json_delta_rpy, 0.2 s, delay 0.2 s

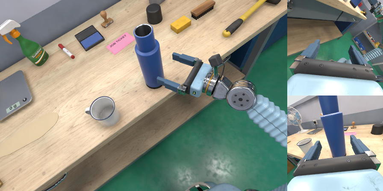R 564 -193 1019, 91 41 0, 41 -91 0, 94. L 367 300 848, 48 -80 -36, -67 -60 43, 94. Camera 268 4 1487, 49 -14 -86, -56 -81 -18

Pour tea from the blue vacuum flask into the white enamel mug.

{"right": {"position": {"x": 25.6, "y": 11.1, "z": -0.3}}}
